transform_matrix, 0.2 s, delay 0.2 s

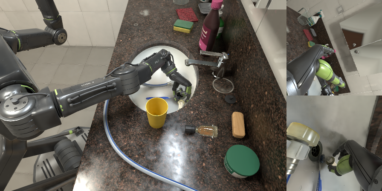R 600 -328 718, -46 -44 -77, 66 -75 4, 17, tips 15 24 124, 15 69 126, 6 43 74, -10 40 66, -22 39 60. L 454 118 1217, 11 -98 17, -98 -8 19, 96, tips 15 12 123, 21 -106 124, 4 -106 125, -13 -107 122, -28 -104 102. Camera 138 -654 1463, 36 50 -79, 77 -63 -5
right matrix: 0.597 0.658 -0.459 0.600 0.489 -0.752 -0.443 -0.328 -0.636 0.040 -0.770 0.718; gripper: 0.017; thumb: 0.015 0.024 0.124; index: 0.015 0.069 0.126; middle: 0.006 0.043 0.074; ring: -0.010 0.040 0.066; little: -0.022 0.039 0.060
left matrix: 0.171 -0.979 0.110 0.454 0.190 -0.077 -0.979 0.118 0.967 0.189 0.172 1.217; gripper: 0.096; thumb: 0.015 0.012 0.123; index: 0.021 -0.106 0.124; middle: 0.004 -0.106 0.125; ring: -0.013 -0.107 0.122; little: -0.028 -0.104 0.102

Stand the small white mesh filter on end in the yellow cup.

right matrix: 0.612 0.650 -0.450 0.602 0.478 -0.758 -0.443 -0.331 -0.629 0.056 -0.775 0.703; gripper: 0.018; index: 0.015 0.070 0.126; little: -0.021 0.039 0.060
left matrix: 0.170 -0.979 0.109 0.454 0.190 -0.076 -0.979 0.120 0.967 0.187 0.173 1.217
